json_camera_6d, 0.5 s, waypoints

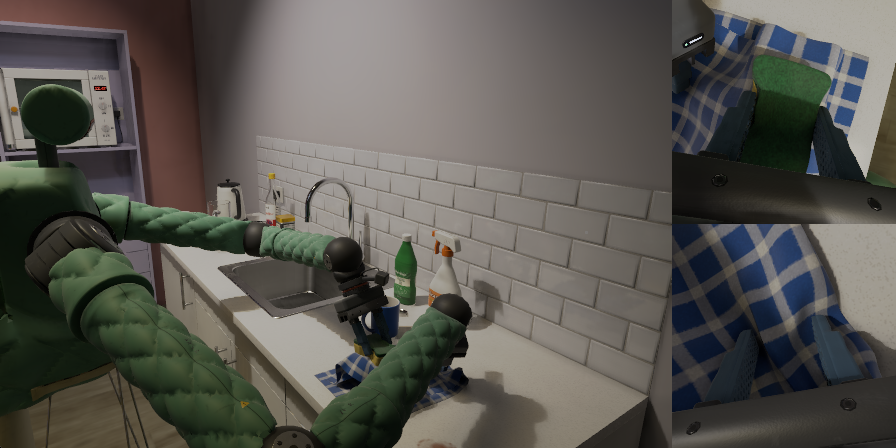R 232 337 1087, -2 72 69, 100 -1 5, 46. L 90 265 999, 36 92 -13, -80 23 -55, 46. Camera 1533, 0 -97 -26
{"right": {"position": [0.232, 0.337, 1.087], "rotation": [-0.043, -0.695, 0.718, 0.999, -0.014, 0.046], "gripper": 0.046}, "left": {"position": [0.090, 0.265, 0.999], "rotation": [0.480, -0.303, -0.823, -0.801, 0.231, -0.552], "gripper": 0.046}}

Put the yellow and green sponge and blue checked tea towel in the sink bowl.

{"right": {"position": [0.231, 0.340, 1.088], "rotation": [-0.043, -0.695, 0.718, 0.999, -0.015, 0.045], "gripper": 0.027}, "left": {"position": [0.090, 0.264, 0.999], "rotation": [0.481, -0.303, -0.823, -0.801, 0.231, -0.553], "gripper": 0.044}}
